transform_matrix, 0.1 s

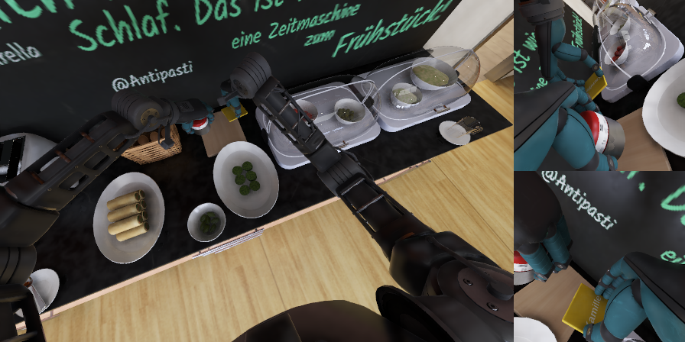R 656 -102 260, 1 0 -100, 98 18 1, 47, tips 15 17 124, 21 77 125, 4 80 126, -13 72 122. L 632 24 255, 29 3 -96, -29 96 -6, 56, tips 16 -13 124, 21 -83 125, 4 -83 125, -12 -77 121. Base. Head -21 67. Camera 214 -21 739, 36 -14 -92, -36 -93 0
right matrix: -0.182 0.983 0.014 0.656 0.983 0.182 0.001 -0.102 -0.002 0.013 -1.000 0.260; gripper: 0.047; thumb: 0.015 0.017 0.124; index: 0.021 0.077 0.125; middle: 0.004 0.080 0.126; ring: -0.013 0.072 0.122
left matrix: -0.912 -0.288 0.292 0.632 -0.293 0.956 0.029 0.024 -0.288 -0.059 -0.956 0.255; gripper: 0.056; thumb: 0.016 -0.013 0.124; index: 0.021 -0.083 0.125; middle: 0.004 -0.083 0.125; ring: -0.012 -0.077 0.121
base: 0.000 0.000 0.000
head: -0.367 1.170

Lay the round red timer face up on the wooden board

right matrix: -0.182 0.983 0.015 0.656 0.983 0.182 0.001 -0.102 -0.002 0.015 -1.000 0.237; gripper: 0.032; thumb: 0.016 0.032 0.121; index: 0.021 0.068 0.124; middle: 0.004 0.073 0.124
left matrix: -0.911 -0.288 0.293 0.632 -0.293 0.956 0.029 0.024 -0.289 -0.060 -0.956 0.232; gripper: 0.041; thumb: 0.015 -0.031 0.122; index: 0.021 -0.073 0.125; middle: 0.004 -0.077 0.125; ring: -0.012 -0.076 0.122
